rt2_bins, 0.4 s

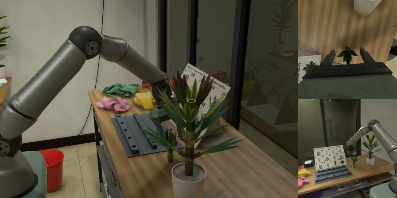R 615 95 116, 11 -33 -94, -95 -31 0, 79. Base. Camera 230 -918 703, 26 89 -37, 96 -29 -2

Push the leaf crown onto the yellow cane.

0 129 126 121 128 128 128 71 128 128 128
